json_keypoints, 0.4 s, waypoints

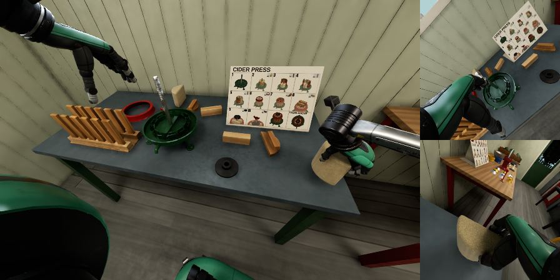R 566 -212 114, 20 4 -98, 17 -99 0, 47, tips 16 10 124, 22 72 126, 4 71 126, -13 71 122, -27 69 109. L 379 402 375, 0 0 -100, -100 0 0, 96, tips 15 12 123, 21 -106 124, 4 -106 125, -13 -107 122, -28 -104 102. Base. Camera 155 34 516, 64 32 -70, 39 -92 -7
{"right": {"points": [541.5, -216.3, 231.6, 560.5, -178.9, 114.3, 571.5, -244.5, 114.1], "thumb": [16.2, 10.2, 124.5], "index": [21.5, 72.2, 126.0], "middle": [4.1, 71.4, 125.6], "ring": [-12.8, 70.6, 121.6], "little": [-26.6, 69.4, 108.9]}, "left": {"points": [378.7, 401.8, 494.6, 320.5, 401.9, 374.6, 436.5, 401.8, 374.5], "thumb": [15.0, 12.0, 123.1], "index": [21.1, -105.6, 124.2], "middle": [4.0, -106.2, 125.3], "ring": [-12.6, -106.9, 121.5], "little": [-28.2, -104.4, 102.2]}, "base": [0.0, 0.0, 0.000]}

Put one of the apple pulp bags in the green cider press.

{"right": {"points": [527.6, -211.4, 241.9, 555.9, -188.0, 124.8, 550.0, -239.4, 124.5], "thumb": [16.6, 55.2, 110.6], "index": [20.6, 47.6, 118.5], "middle": [4.2, 57.9, 121.3], "ring": [-12.2, 66.5, 121.1], "little": [-26.2, 67.3, 108.7]}, "left": {"points": [377.9, 402.1, 494.6, 319.9, 402.2, 374.7, 435.9, 402.2, 374.6]}}
